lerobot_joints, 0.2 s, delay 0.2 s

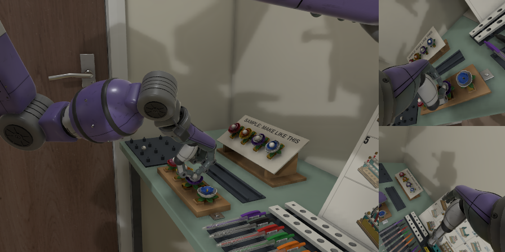R joints 89 44 -38 115 64 -102 35, 493 -163 372, 0 0 -100, 95 30 0, 96, tips 15 -12 123, 21 106 124, 4 106 125, -13 107 122. L joints 36 18 -43 111 -10 -93 42, 447 103 38, -2 22 -98, -100 -8 0, 1, tips 18 -34 107, 19 -55 108, 6 -44 65, -10 -42 58. Torso joints 480. Base. Camera 83 -458 339, 51 82 -27, 85 -53 1
{"right_j1.pos": 88.5, "right_j2.pos": 43.5, "right_j3.pos": -37.5, "right_j4.pos": 114.9, "right_j5.pos": 64.2, "right_j6.pos": -101.6, "right_j7.pos": 34.7, "right_grip.pos": 100, "right_thumb_x.pos": 15.0, "right_thumb_y.pos": -12.0, "right_thumb_z.pos": 123.1, "right_index_x.pos": 21.1, "right_index_y.pos": 105.7, "right_index_z.pos": 124.2, "right_middle_x.pos": 4.0, "right_middle_y.pos": 106.2, "right_middle_z.pos": 125.3, "right_ring_x.pos": -12.5, "right_ring_y.pos": 106.7, "right_ring_z.pos": 121.6, "left_j1.pos": 36.1, "left_j2.pos": 18.2, "left_j3.pos": -43.2, "left_j4.pos": 111.1, "left_j5.pos": -10.4, "left_j6.pos": -93.4, "left_j7.pos": 42.5, "left_grip.pos": 1, "left_thumb_x.pos": 17.8, "left_thumb_y.pos": -33.7, "left_thumb_z.pos": 107.1, "left_index_x.pos": 19.1, "left_index_y.pos": -55.2, "left_index_z.pos": 108.3, "left_middle_x.pos": 6.4, "left_middle_y.pos": -44.1, "left_middle_z.pos": 64.7, "left_ring_x.pos": -10.0, "left_ring_y.pos": -42.5, "left_ring_z.pos": 57.7, "t1.pos": 480.5, "forward.pos": 0.0, "left.pos": 0.0, "turn_left.pos": 0.0}

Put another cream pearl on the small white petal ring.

{"right_j1.pos": 88.5, "right_j2.pos": 43.5, "right_j3.pos": -37.5, "right_j4.pos": 114.9, "right_j5.pos": 64.2, "right_j6.pos": -101.6, "right_j7.pos": 34.7, "right_grip.pos": 100, "right_thumb_x.pos": 14.9, "right_thumb_y.pos": -11.9, "right_thumb_z.pos": 123.1, "right_index_x.pos": 21.1, "right_index_y.pos": 105.6, "right_index_z.pos": 124.3, "right_middle_x.pos": 3.9, "right_middle_y.pos": 106.2, "right_middle_z.pos": 125.3, "right_ring_x.pos": -12.6, "right_ring_y.pos": 106.7, "right_ring_z.pos": 121.6, "left_j1.pos": 36.4, "left_j2.pos": 18.1, "left_j3.pos": -43.1, "left_j4.pos": 111.4, "left_j5.pos": -10.3, "left_j6.pos": -94.0, "left_j7.pos": 42.2, "left_grip.pos": 0, "left_thumb_x.pos": 18.1, "left_thumb_y.pos": -37.8, "left_thumb_z.pos": 104.7, "left_index_x.pos": 19.1, "left_index_y.pos": -52.2, "left_index_z.pos": 106.3, "left_middle_x.pos": 6.4, "left_middle_y.pos": -44.1, "left_middle_z.pos": 66.8, "left_ring_x.pos": -10.0, "left_ring_y.pos": -41.2, "left_ring_z.pos": 59.9, "t1.pos": 480.6, "forward.pos": 0.0, "left.pos": 0.1, "turn_left.pos": 0.0}
